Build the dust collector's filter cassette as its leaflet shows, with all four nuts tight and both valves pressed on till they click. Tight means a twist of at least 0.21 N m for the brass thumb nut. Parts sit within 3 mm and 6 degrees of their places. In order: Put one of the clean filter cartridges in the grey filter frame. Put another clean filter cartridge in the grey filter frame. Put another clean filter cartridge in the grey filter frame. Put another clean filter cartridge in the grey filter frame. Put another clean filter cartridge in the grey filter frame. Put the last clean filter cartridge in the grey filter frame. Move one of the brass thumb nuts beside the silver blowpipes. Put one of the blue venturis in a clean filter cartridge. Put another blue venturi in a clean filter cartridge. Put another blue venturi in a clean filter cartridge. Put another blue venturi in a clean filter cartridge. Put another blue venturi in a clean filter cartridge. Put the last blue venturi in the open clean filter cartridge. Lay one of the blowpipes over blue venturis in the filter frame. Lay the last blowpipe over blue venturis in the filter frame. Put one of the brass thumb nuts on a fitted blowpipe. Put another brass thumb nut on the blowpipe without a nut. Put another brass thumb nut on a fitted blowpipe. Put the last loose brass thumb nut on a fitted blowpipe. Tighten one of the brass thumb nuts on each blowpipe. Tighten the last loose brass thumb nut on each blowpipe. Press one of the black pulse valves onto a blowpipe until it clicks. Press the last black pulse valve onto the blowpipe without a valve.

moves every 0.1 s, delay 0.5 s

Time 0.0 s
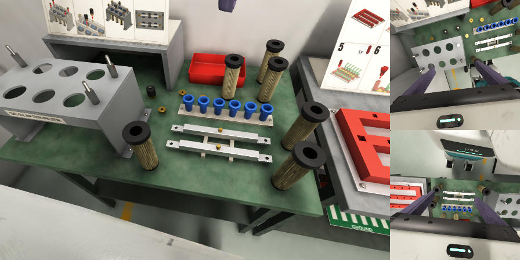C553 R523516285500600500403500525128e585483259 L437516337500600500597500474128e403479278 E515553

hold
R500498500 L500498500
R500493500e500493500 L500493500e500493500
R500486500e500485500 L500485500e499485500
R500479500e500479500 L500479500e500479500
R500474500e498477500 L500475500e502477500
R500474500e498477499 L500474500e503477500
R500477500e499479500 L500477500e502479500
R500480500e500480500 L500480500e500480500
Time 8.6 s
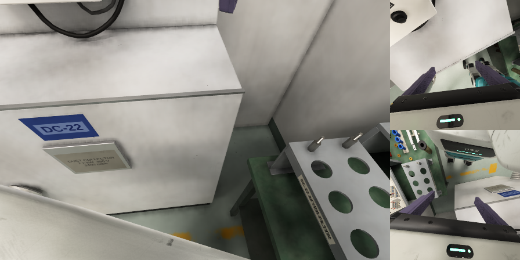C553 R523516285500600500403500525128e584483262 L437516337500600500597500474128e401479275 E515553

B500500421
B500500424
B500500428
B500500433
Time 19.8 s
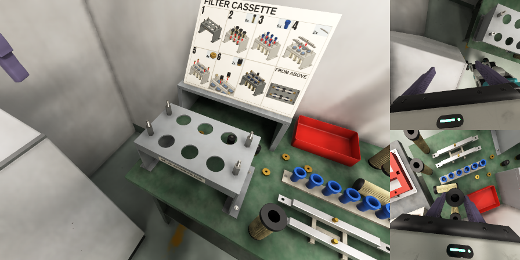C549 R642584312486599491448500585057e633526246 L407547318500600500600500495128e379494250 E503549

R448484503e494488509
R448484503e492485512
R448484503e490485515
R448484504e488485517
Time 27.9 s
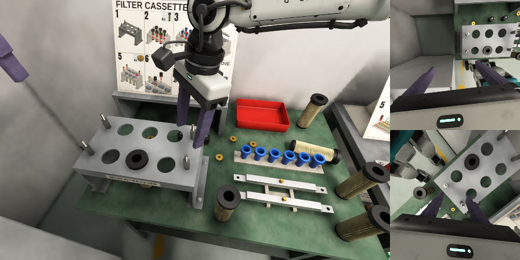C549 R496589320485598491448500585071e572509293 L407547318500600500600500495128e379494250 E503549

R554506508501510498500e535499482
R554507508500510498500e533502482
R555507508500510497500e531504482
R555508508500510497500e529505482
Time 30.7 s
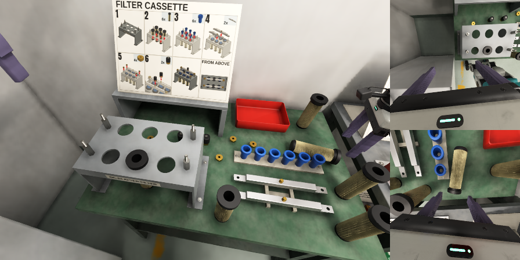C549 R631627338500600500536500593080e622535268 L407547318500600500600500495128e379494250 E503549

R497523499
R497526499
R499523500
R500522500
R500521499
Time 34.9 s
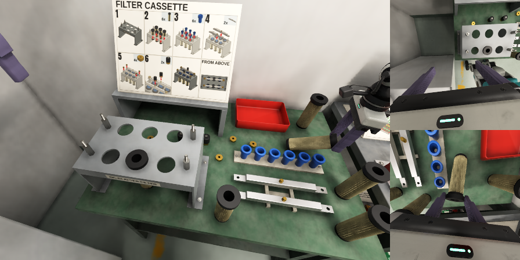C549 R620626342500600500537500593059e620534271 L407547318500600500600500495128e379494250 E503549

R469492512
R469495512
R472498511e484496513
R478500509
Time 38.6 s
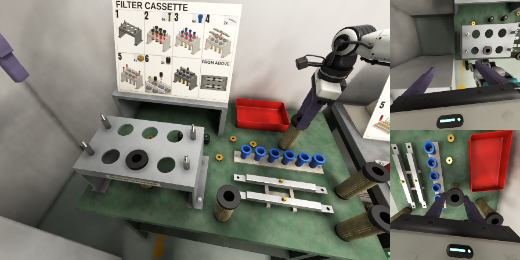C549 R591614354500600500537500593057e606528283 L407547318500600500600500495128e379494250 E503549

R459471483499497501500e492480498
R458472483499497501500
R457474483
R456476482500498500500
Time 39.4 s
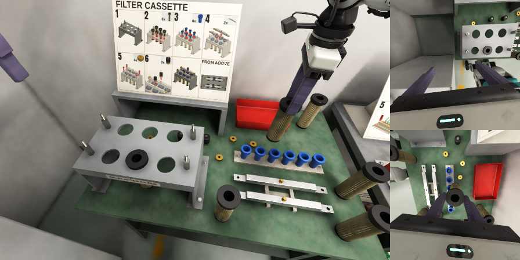C549 R566586344500600500531500595057e604511280 L407547318500600500600500495128e379494250 E503549

R456477482500497501500e476484503
R456478482500497500500e474486504
R455479482499498500500e471486503
R454480482499498501500
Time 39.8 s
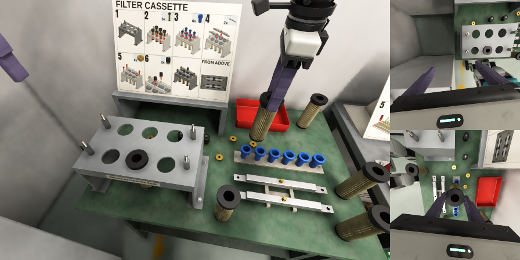C549 R546575336500600501528499596057e597504281 L407547318500600500600500495128e379494250 E503549

R455480482500498501500
R455481481501497500500
R454483481500497500500
R453485481500498500500
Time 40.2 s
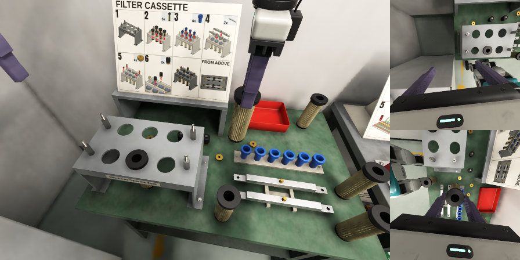C549 R527566328500600501524499597057e587497282 L407547318500600500600500495128e379494250 E503549

R452490481500498501500
R454496482500497501500e463496496
R465507486
R478518491
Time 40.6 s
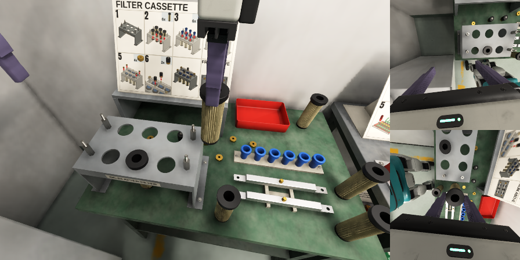C549 R507557320500600500521500598057e572492283 L407547318500600500600500495128e379494250 E503549

R490522496500499501500
R497518499
R500510500
hold
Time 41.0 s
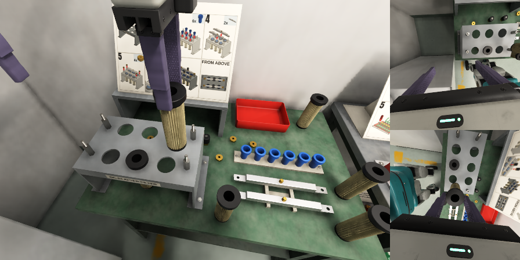C549 R487553312500600500517500598057e556490282 L407547318500600500600500495128e379494250 E503549

hold
hold
R501510500
R501520501
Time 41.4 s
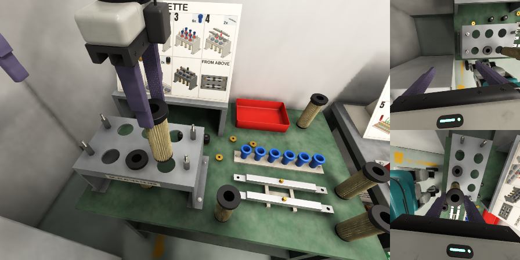C549 R480561309500600500516500599057e551492283 L407547318500600500600500495128e379494249 E503549

R501525501
R500526501
R500529500
R500532499
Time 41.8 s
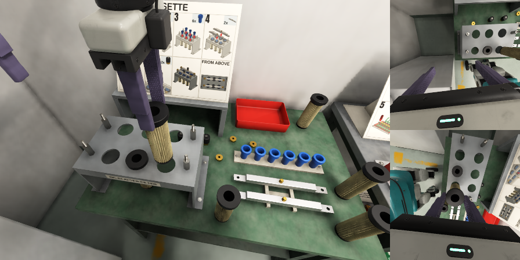C549 R481562309499600500516500599057e552492284 L407547318500600500600500495128e379494250 E503549

R500539500
R500545500e494515508
R500547500
R500545500
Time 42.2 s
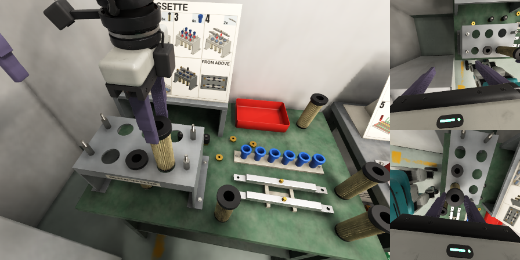C549 R481573310499600500516500599057e552496286 L407547318500600500600500495128e379494250 E503549

R500538500
R500529500500500500514
R500517499500500500513
R500507500
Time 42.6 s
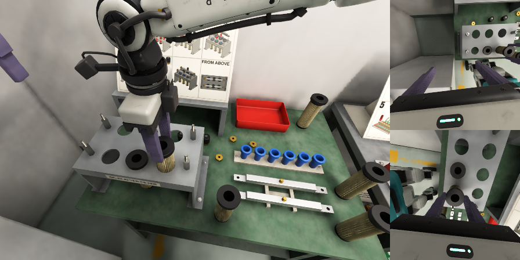C549 R481591309500600500516500599057e551502290 L407547318500600500600500495128e379494249 E503549

hold
hold
hold
hold
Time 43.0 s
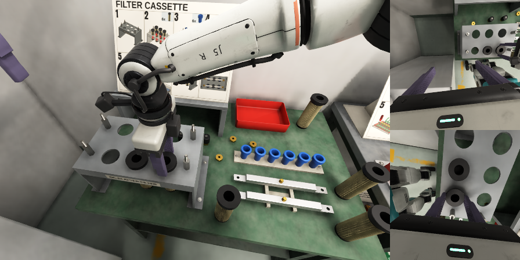C549 R481607309500600500516500599057e549510293 L407547318500600500600500495128e379494250 E503549

hold
R500485500501500500500
R502471499501500501514
R512465494501500504500
R524467488501500507500
R534474484501500508500e555477487
R540484481501500508500e559484484
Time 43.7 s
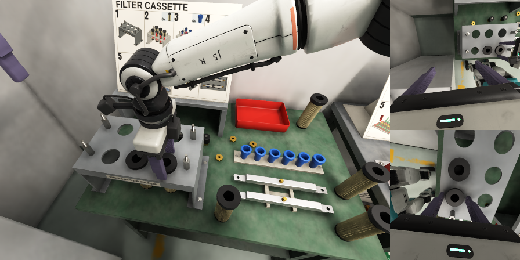C549 R481608309500600500516500599070e548511293 L407547318500600500600500495128e379494250 E503549

R543492479500500508500e562492482
R544498478500500508500
R544504477501500508500
R541509477501500507500
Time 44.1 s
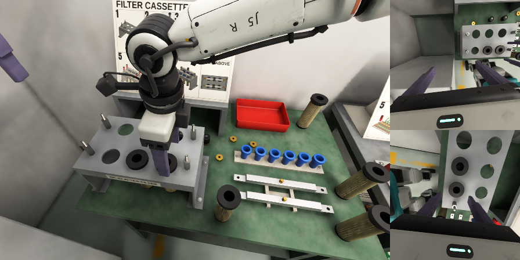C549 R486594307494600502516499599084e560502290 L407547318500600500600500495128e379494250 E503549

R534519481500500507500
R525527486500500506500
R513527492500500504500
R504520497e503508502
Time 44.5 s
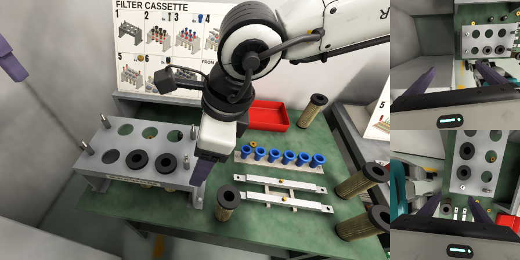C549 R504589298481598504516499599084e587497282 L407547318500600500600500495128e379494250 E503549

R500511499e497501504
hold
hold
hold
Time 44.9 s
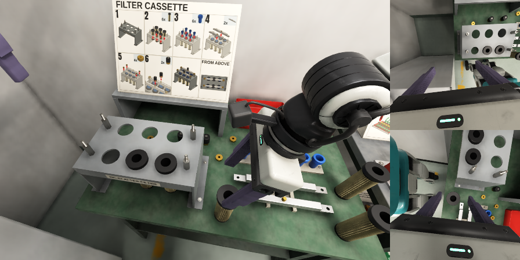C549 R519597290470595506516499599084e608505273 L407547318500600500600500495128e379494250 E503549

R500510501
R500520502
R500522502
R500519501500500501460
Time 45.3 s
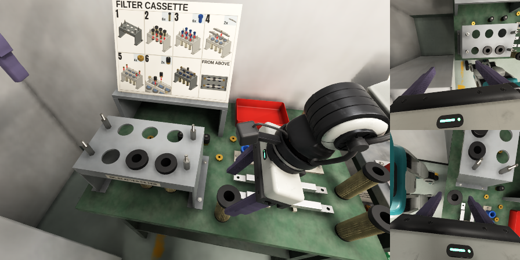C549 R520603289468595506516499599084e609507273 L407547318500600500600500495128e379494250 E503549

R500513500500499501460
R501507500500500500460
R500503500500500500460e501505501
R500501500500500500460e502504500
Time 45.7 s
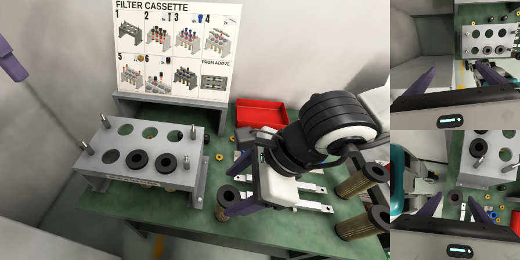C549 R520607289469595506516500599084e608509276 L407547318500600500600500495128e379494250 E503549

R500501500500500500490
R500501500500500500490
R500501500500500500490
hold
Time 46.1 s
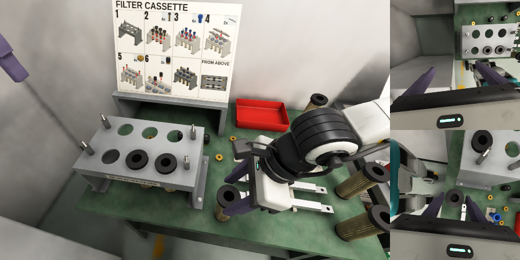C549 R520613290468595505516500599058e607513278 L407547318500600500600500495128e379494250 E503549

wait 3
R500486500
R500470500
R499457501
R498451502
R497449504e503480484
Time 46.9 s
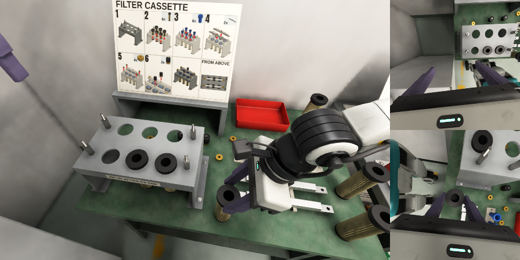C549 R520613290468594505516500599058e608513278 L407547318500600500600500495128e379494250 E503549

R496449505
R494449508
R492450510500500500500
R489452514
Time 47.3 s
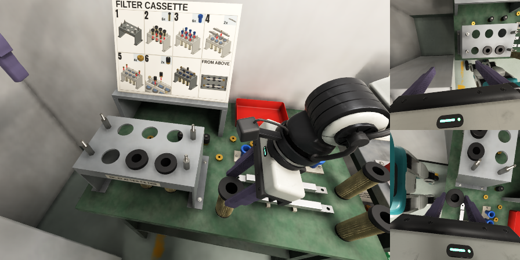C549 R520599290468594505516500599058e610509273 L407546318500600500600500495128e379494250 E503549

R485455518e482483503
R481459523500500500500e476483507
R477465528e471486513
R473475534e467491518
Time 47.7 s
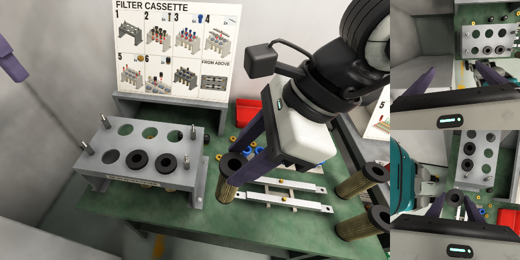C549 R518577293468595505516500599058e611501267 L407547318500600500600500495128e379494250 E503549

R470485538e464495521
R468493539
R467497540
R468502541
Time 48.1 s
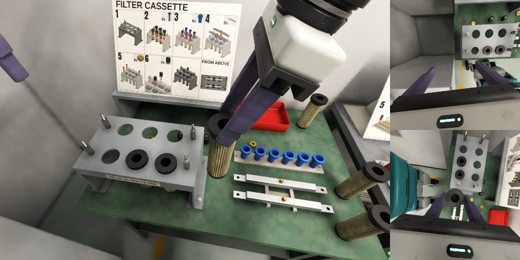C549 R511557301469595504516501599058e603494269 L407547318500600500600500495128e379494250 E503549

R469506540
R475513532
R483518522
R492519512
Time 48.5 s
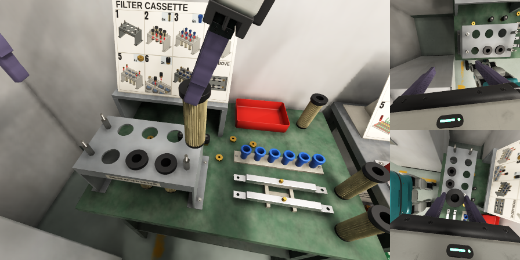C549 R498551317469595504516501599058e587492278 L407547318500600500600500495128e379494250 E503549

R498517504
R500510500
hold
hold
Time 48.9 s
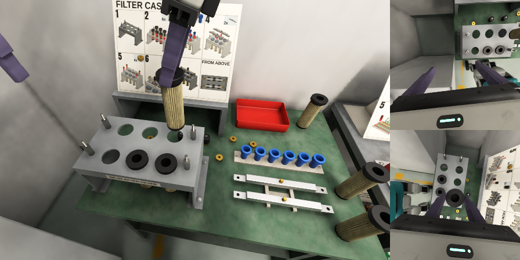C549 R486555332468595504516501599058e570497287 L407547318500600500600500495128e379494249 E503549

R500510501
R500521501
R500526500e501506503
R500526500
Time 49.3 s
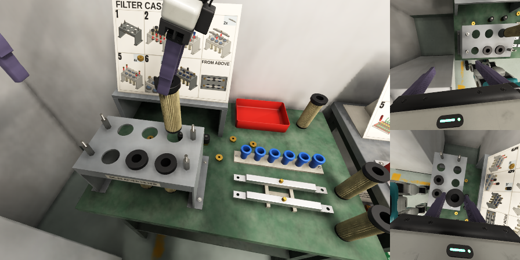C549 R484561334468595505516500599058e568500289 L407547318500600500600500495128e379494250 E503549

R500528500
R501533500
R501540500
R500545500
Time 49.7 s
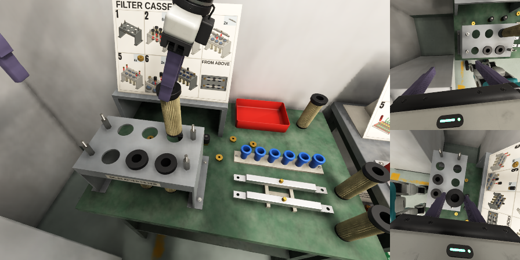C549 R484567334468595505516500599058e569502290 L407547318500600500600500495128e379494250 E503549

R500547499
R500545500
R500538500
R500529500500500500515
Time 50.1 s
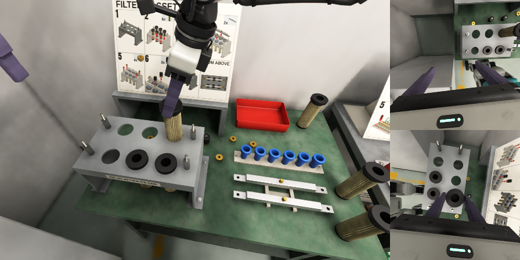C549 R484581334468595505516500599058e569506292 L407547318500600500600500495128e379494250 E503549

R500517500500500500512
R500506500
hold
hold
